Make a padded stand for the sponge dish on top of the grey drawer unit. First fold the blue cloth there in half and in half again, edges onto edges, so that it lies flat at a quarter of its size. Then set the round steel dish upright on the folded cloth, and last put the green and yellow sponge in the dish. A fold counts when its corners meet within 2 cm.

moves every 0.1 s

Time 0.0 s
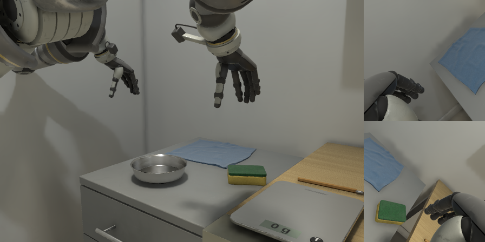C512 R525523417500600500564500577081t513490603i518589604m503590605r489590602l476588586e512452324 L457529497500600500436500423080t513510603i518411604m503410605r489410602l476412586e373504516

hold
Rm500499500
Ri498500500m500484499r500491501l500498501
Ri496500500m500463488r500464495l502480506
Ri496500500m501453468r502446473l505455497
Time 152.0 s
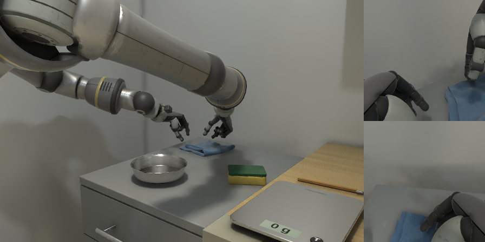C512 R525567522440577524573539557016t513519604i512560606m505536562r492534555l482532550e511510424 L503569528542590504449527418015t512481604i513441605m505464562r492466555l482467550e395518508

L495491509
L497495506
R499501500 L499499502
hold
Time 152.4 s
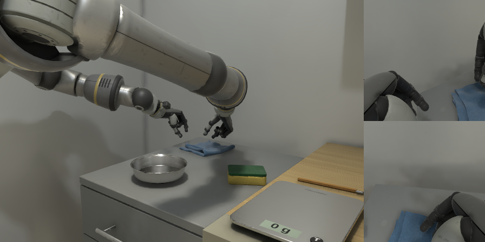C512 R525567521440576524573539557016t513519604i512560606m505536562r492534555l482532550e512510423 L502567530542590504449527418015t512480604i513441605m505464562r492466555l482467550e394516509

hold
Rt500498500i500501499 L506501504500504499500
R499500500t500496500i500503499 L513502508500508498500
R493501500500501503500i500503500 L520503512500512498500
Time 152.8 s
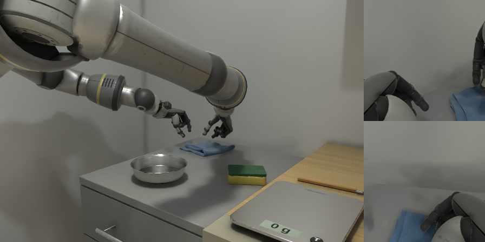C512 R525567522440576524573539557019t513517604i513561605m505536562r492534555l482532550e512510423 L505568532544590500443528423015t512480604i513441605m505464562r492466555l482467550e395515509

R486502499499502507500 L523504515499515498500
R479502498499503510500 L523504514499515497500e529480499
R475502498500504512500 L521503513500514497500e533475497
R479502498500503511500 L518503510500510498500e534479493
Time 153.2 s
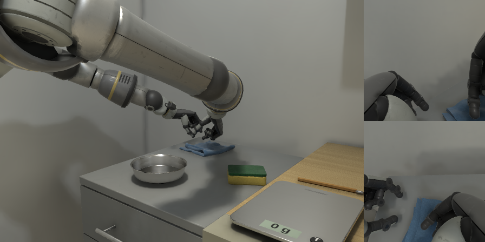C512 R516568521432568527569549553021t513516604i513563605m505536562r492534555l482532550e513512420 L514570537546588491430530435015t512480604i513441605m505464562r492466555l482467550e407508508

R486503499499502508500 L516503507500506499500
R491504500499501504500 L515508503
R493506500500501502500 L515510501
R495507501 L510510499
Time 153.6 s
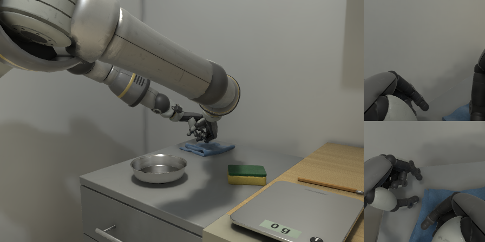C512 R511570521427562528566554551021t513516604i513563605m505536562r492534555l482532550e512514420 L522573539546588488427530439015t512480604i513441605m505464562r492466555l482467550e422503502

R496508501 L505506499
R497508501 L501507500
R498508501 L501508499500500499500
R498508501 L500508500
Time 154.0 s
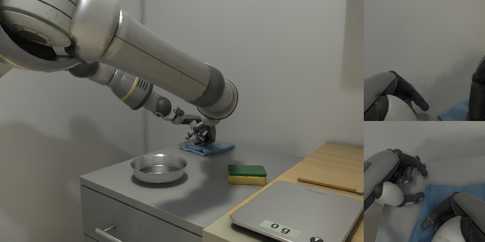C512 R510573521427562528566554551021t513516604i513563605m505536562r492534555l482532550e510516421 L522575539547587488427531439015t512480604i513441605m505464562r492466555l482467550e425505499

R497508501 L499508500
R499506501
hold
Ri500501500
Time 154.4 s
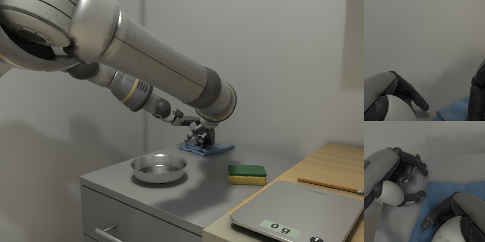C512 R510575522427562528566554551021t513516604i513562605m505536562r492534555l482532550e509517422 L522576539547587488427531439014t513479604i513441605m505464562r492466555l482467550e426507498

hold
Lt499502501
R499500499
R498500498i499502500 Lt499503501
R498501498
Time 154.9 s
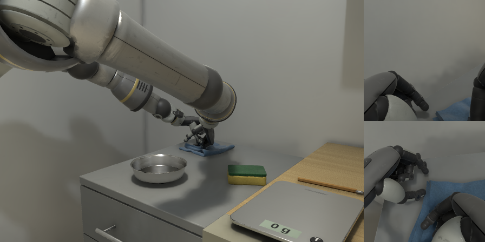C512 R509575521427562528566554552021t513516604i513563605m505536562r492534555l482532550e510517421 L522576539547587488427531439013t513479604i513441605m505464562r492466555l482467550e426507498

R498501498
R498501497
R498501497 Lt499504501
R498501498i499502500
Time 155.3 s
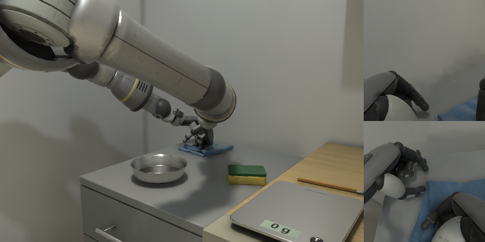C512 R508575520427563528567554551021t513516604i513563605m505536562r492534555l482532550e511517419 L522576539547587488427531439014t513479605i513441605m505464562r492466555l482467550e426507498

R498501498
R499501499
Lt499505500
hold
hold
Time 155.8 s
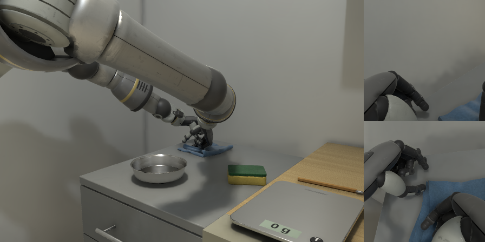C512 R508575519427563528567554552021t513516604i513562605m505536562r492534555l482532550e511517418 L522576539547587488427531439014t513479604i513441605m505464562r492466555l482467550e426507498

Ri499503500 L500498499
L499494498500500501500t499505501
L497495494
L495496492t500498500
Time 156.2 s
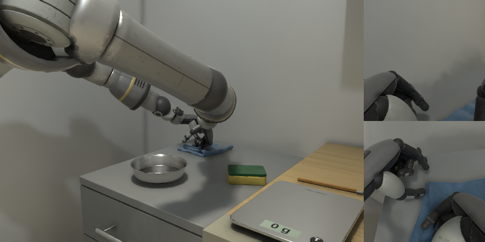C512 R508575519427563528566554552021t513516604i513563605m505536562r492534555l482532550e511517418 L521575537546588488427530439019t512484605i513441605m505464562r492466555l482467550e422506501

L496498495
hold
Ri499504501
Lt500499500
hold
L500500500
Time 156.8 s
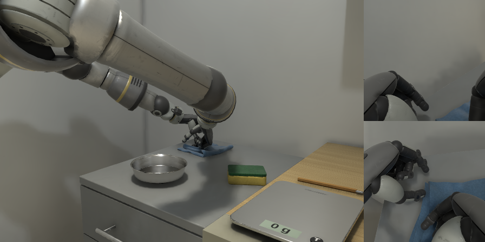C512 R508574520427563528566554552021t513516604i512563606m505536562r492534555l482532550e511517418 L521574536546588488427530439015t512481605i513441605m505464562r492466555l482467550e418507503

L500502501
L500505502
L501507501
Ri500504500 L500507500
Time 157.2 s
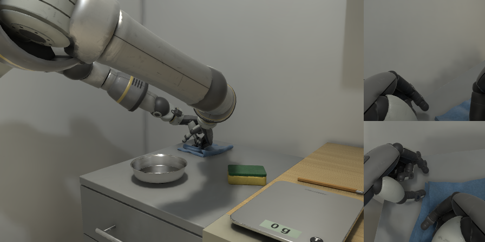C512 R508574520427563528566554552021t513516604i512563606m505536562r492534555l482532550e511517418 L521575537547588488427530439015t512481605i513441605m505464562r492466555l482467550e420507502

L500506500
hold
Lt499501500
hold
hold
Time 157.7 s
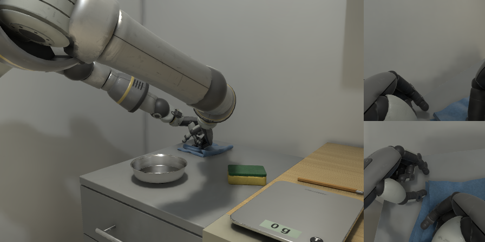C512 R508575519427563528567554551022t513516604i513563605m505536562r492534555l482532550e511517418 L521576537547588488427530439013t513479604i513441605m505464562r492466555l482467550e420508501

R499501499i499503500
R498501498 Lt498503500
R498502497
R497502497
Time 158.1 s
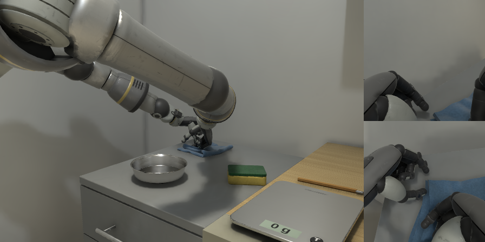C512 R507574519427563529567554552022t513516604i513565605m505536562r492534555l482532550e512517417 L521576537547588488427530439014t513479604i513441605m505464562r492466555l482467550e420508501

R497502497
R497502497
Ri498500499
Lt497503500
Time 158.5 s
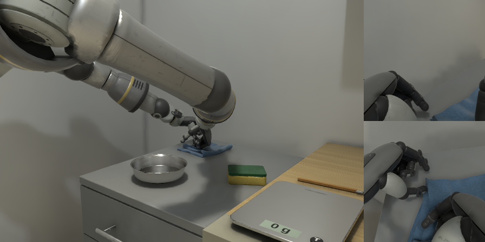C512 R506574518427563529567554552022t513516604i513565605m505536562r492534555l482532550e513518416 L521576536547588488427530439014t513479604i513441605m505464562r492466555l482467550e421508501

Ri498499500 Lt497503501
hold
Lt497503501
R499500500
R500497500i500499500
R500495500 Lt497504500
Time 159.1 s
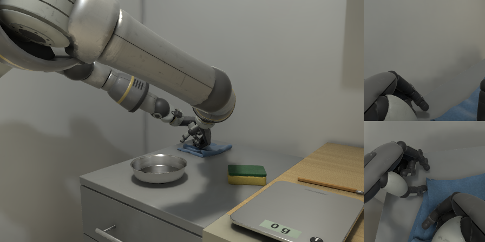C512 R506574517427563528567554551022t513515604i512565605m505536562r492534555l482532550e513517416 L521576537547588488427530439014t513480605i513441605m505464562r492466555l482467550e421508501

R501494501
R501494501
R502493501
R504491501
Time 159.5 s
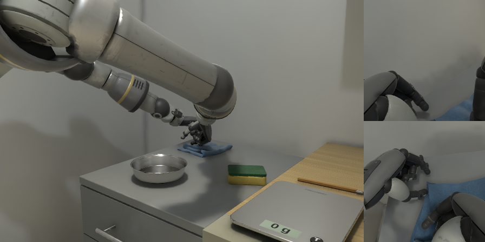C512 R507571518427563528567554551022t513515604i512564605m505536562r492534555l482532550e514516415 L521576537547588488427530439015t513480604i513441605m505464562r492466555l482467550e421508501

R506490502
R508492504500499499500i501499500
R510495507501499497500
R515499511502498495500
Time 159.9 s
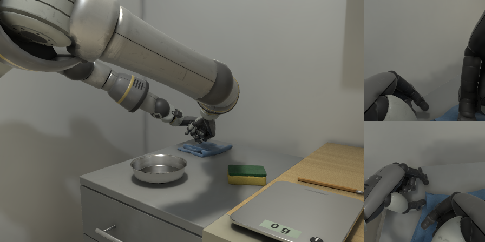C512 R511567520429564528567552553022t513515604i513564605m505536562r492534555l482532550e514514417 L521576537547588488427530439015t513480604i513441605m505464562r492466555l482467550e421508501

R520501514503497493500
R522502516503497492500 Lt496503500
R522502516503497492500
R519502515503498493500 Lt496504501
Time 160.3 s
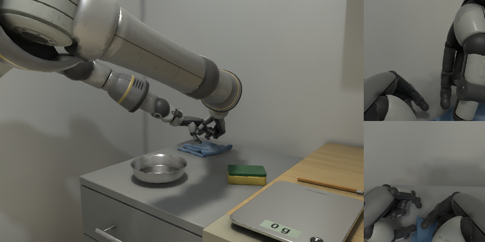C512 R520568526435571528570541558022t513515604i513564605m505536562r492534555l482532550e508512426 L521576536547588488427530439015t512480604i513441605m505464562r492466555l482467550e421508501

R515502512502499494500
R509502506501499496500
hold
Lt497504500
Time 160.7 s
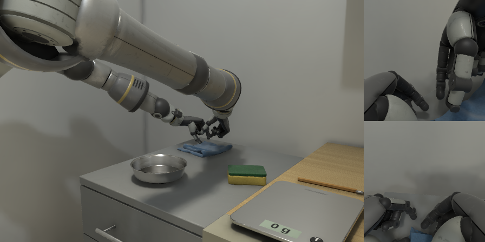C512 R523569529438573528571537560022t513515604i513564605m505536562r492534555l482532550e503510432 L521576536547588488427530439015t512480605i513441605m505464562r492466555l482467550e421508501

hold
R500501501
L499502500
L499501500
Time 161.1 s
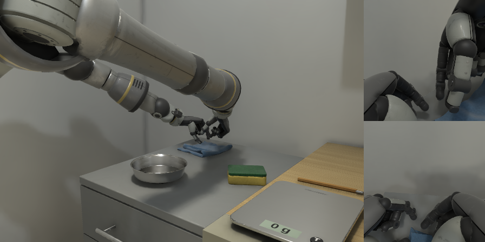C512 R523569529438573528571537560022t513515604i513564605m505536562r492534555l482532550e503510432 L521576537547588488427530439015t512480605i513441605m505464562r492466555l482467550e420508501

L499500501
L499499500
L500498500
L500498500t499501500
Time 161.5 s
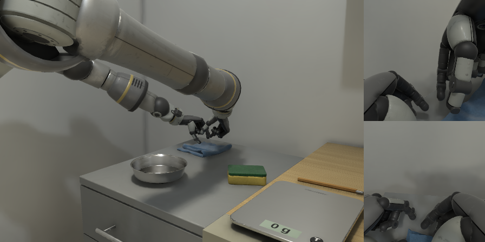C512 R523569529438573528571537560022t513515604i513564605m505536562r492534555l482532550e503510432 L521575537546588488427530439018t510483605i513441605m505464562r492466555l482467550e419507502

L500497500
L499497500t502498500
L498495501t502497500
L497494501t502497500
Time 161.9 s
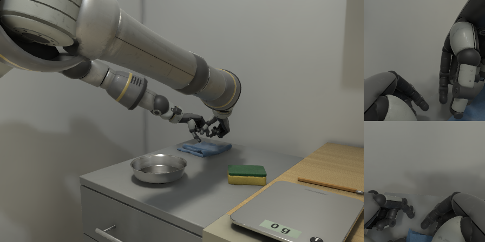C512 R523569529438573528571537560022t513515604i513564605m505536562r492534555l482532550e503510432 L520573537546588488427530439016t511482605i513441605m505464562r492466555l482467550e418507503

L496494501
L495494501
L492494502
L491495502
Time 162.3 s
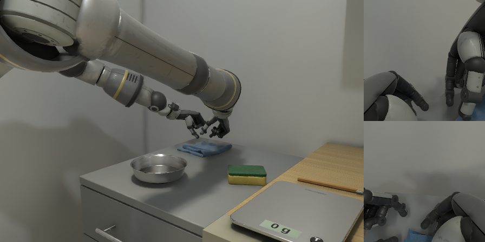C512 R523569529438573528571537560022t513515604i513564605m505536562r492534555l482532550e503510432 L517570538546588488427530439015t512480605i513441605m505464562r492466555l482467550e414505506

L493498501
hold
hold
hold
R500492498 L493496504
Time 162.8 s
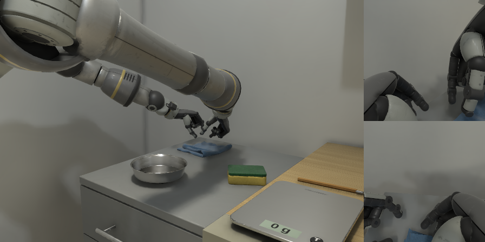C512 R523569529438573528571537560022t513515604i513564605m505536562r492534555l482532550e503510432 L516570538546588488427530439015t512480605i513441605m505464562r492466555l482467550e411505507

R499483496 L485491510
R498478491 L477488515501501500500
R495478485500501500500 L474489514502503500500
R494479478499502501500 L478493511505507500500
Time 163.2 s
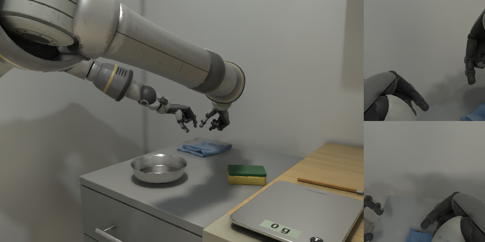C512 R522560525439574529572537559022t513515604i513564605m505536562r492534555l482532550e513508422 L508565543546588489426531441015t512480605i513441605m505464562r492466555l482467550e403500512

R492480473498503501500 L485496506508511500500
R490485468496504501500 L486497504510514500500
R487490464495505502500 L484497506510514500500
R486492462496505502500 L483498506510514501500
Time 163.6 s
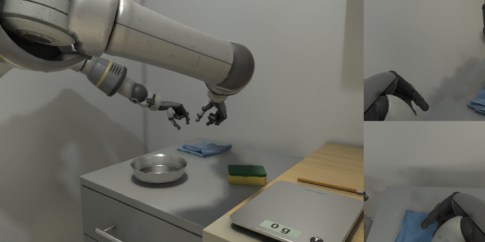C512 R519554514439574529574540554022t513515604i513564605m505536562r492534555l482532550e524505407 L502564546545589492418538457015t512480605i513441605m505464562r492466555l482467550e400494514

R487493461496505502500 L483498505510514501500
R488494463496505502500 L483498505509513501500
R489494466496504502500 L482498506509513500500
R490495470497504501500 L484498506509512500500
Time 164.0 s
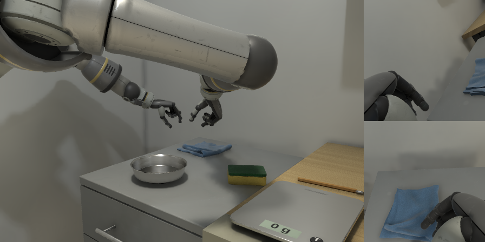C512 R513551496440574530578545544022t513515604i513564605m505536562r492534555l482532550e529503393 L493563549543590497411542484015t512480605i513441605m505464562r492466555l482467550e398490516

R491495474497503501500 L487499505508511501500
R493496480498502501500 L491499503506508501500e494501501
R496497486498502501500 L494499502504505500500
R497499492 L496501501
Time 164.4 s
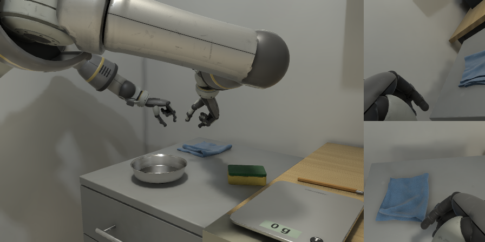C512 R510549487441575530579547540022t513515604i513564605m505536562r492534555l482532550e531502385 L489562550542591500409542498015t512480605i513441605m505464562r492466555l482467550e395490516

L499500500500501500500
hold
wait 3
L501500500
L501499500
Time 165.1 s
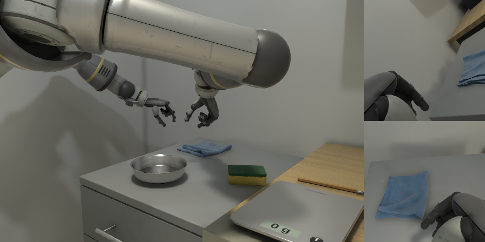C512 R510549486440575530579548539022t513515604i513564605m505536562r492534555l482532550e531502385 L488562550542591500409542500015t512480605i513441605m505464562r492466555l482467550e395490516

hold
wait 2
Rt500499500i500501500m500500501
Rt500494501i500507501m500501508r500499505l500500501
Rt500485501i501514501m499512528r499501521l501498512
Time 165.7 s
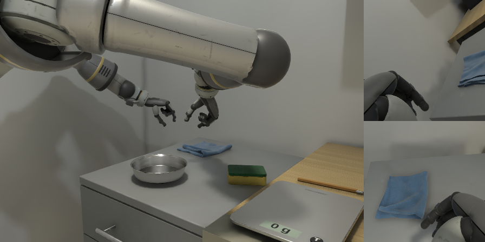C512 R510549486440575530579548539022t513515604i513564605m505536563r492534555l482532550e531502385 L489562550542591500409542500015t512480605i513441605m505464562r492466555l482467550e395490516

Rt500478500i502519500m498537541r497523543l499508532
Rt500480498i503516498m499549533r497548542l494535539
Ri504512498m500537516r499549525l493553525
Rm500523501r500535505l495544506
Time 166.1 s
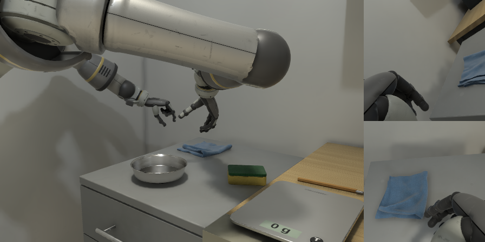C512 R510549486440575530579548539074t513493604i515584605m503575605r489564603l479550589e531502385 L488562550542591500409542500015t512480605i513441605m505464562r492466555l482467550e395490516

Rm500510499r501517498l499523495
Rr500509499l500510495
Rl500506497
hold
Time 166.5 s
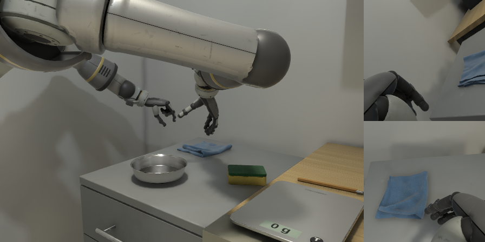C512 R510549486440575530579548539081t513490603i518589604m503590605r490590602l476588586e531502385 L488562550542591500409542500015t512480605i513441605m505464562r492466555l482467550e395490516

hold
hold
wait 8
R497504491499501500500t500506501i500496501m500498500r500498500l500499501
R494508482498503500500t500510501i500492501m500494500r500495500l500497502
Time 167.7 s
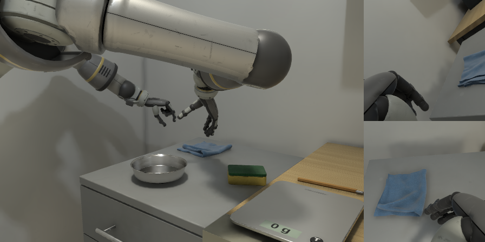C512 R509550483441575529579548538081t513493604i518587605m503589605r490589603l476588586e531502384 L489562550542591500409542500015t512480605i513441605m505464562r492466555l482467550e395490516

R492510475498504501500t500512501i500490501m500491500r500492500l500494503 L500500500
R491511473498504501500t500512500i500489500m500490500r500490500l501492504
R491513471497504501500t500511500i500490500m500489500r500489500l501492504
R491512471497504501500t500511500i500489500m500489500r500489500l501493503
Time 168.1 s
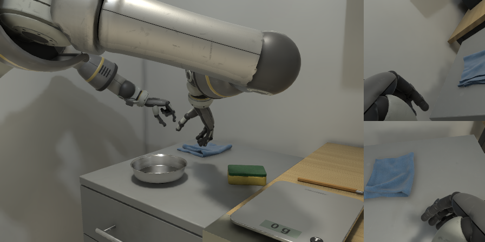C512 R505555471442575530581550531055t513507604i518573605m503576605r490577603l477579590e532503375 L489562550542591500409542500015t512480605i513441605m505464562r492466555l482467550e395490516

R490512472497503501500i500489500m500489500r500489500l500492502
R490511473497503501500t500507500i500489500m500489500r500489500l500491501e500498482
R492510477497503501500t500505500i500495500m500493500r500490500l500490500
R495507483498502501500i500496500m500495500r500495500l500496500
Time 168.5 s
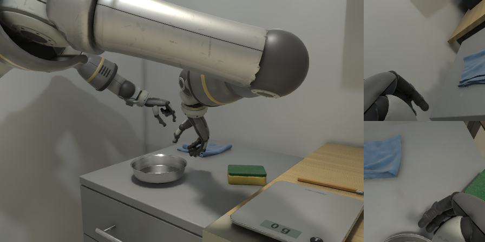C512 R501559461442576530581552525035t513515604i518562605m503564605r490564603l477567592e532503367 L489562550542591500409542500015t512480605i513441605m505464562r492466555l482467550e395490516

R497504491t500503500m500496500r500496500l500496500
Rt500507499i500494499m500498500l500497500
R500501500t500499500i500499500l500500499
Rt500503500i500499500m500499500l500498500
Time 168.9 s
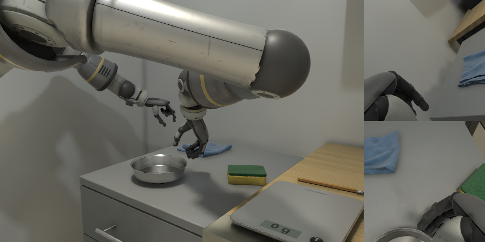C512 R501560459442576530581553525029t513519604i518559605m503562605r490561603l477565591e531503365 L489562550542591500409542500015t512480605i513441605m505464562r492466555l482467550e395490516

R500502500500501500500t500498500i500503500
R501509501i500502500
R501517502t500499500
R501521502
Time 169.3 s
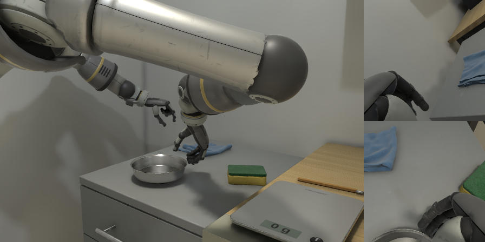C512 R501565460442576531582553524030t513518604i518561605m503561605r490561603l477563592e531505366 L489562550542591500409542500015t512480605i513441605m505464562r492466555l482467550e395490516

R500520501
R500518500
R500515500
R500509500
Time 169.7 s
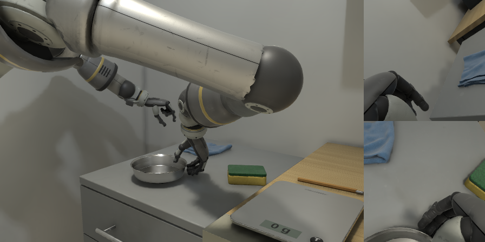C512 R501572460442576530582553524030t513518604i518561605m503561605r490561603l477563592e530508367 L489562550542591500409542500015t512480605i513441605m505464562r492466555l482467550e395490516

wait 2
R500500500
Rt500501500i500499500m500499500r500497500l500499500
Rt500504500i500496500m500496500r500494500l500496500
Rm500496500
